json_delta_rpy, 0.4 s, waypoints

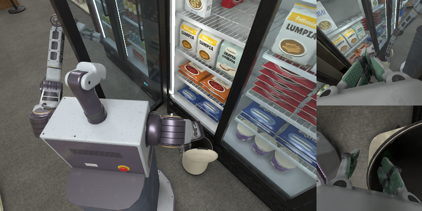R 399 -347 330, -1 1 -100, 32 -95 -1, 61. L 652 231 1234, -3 -93 -37, -100 3 0, 0. Camera -332 -284 1805, 63 12 -76, 12 -99 -5

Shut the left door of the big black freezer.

{"right": {"position": {"x": -1.0, "y": -0.9, "z": -12.3}, "rotation": {"roll": -0.4, "pitch": -0.6, "yaw": 0.0}}, "left": {"position": {"x": 0.0, "y": 0.4, "z": -0.2}}}
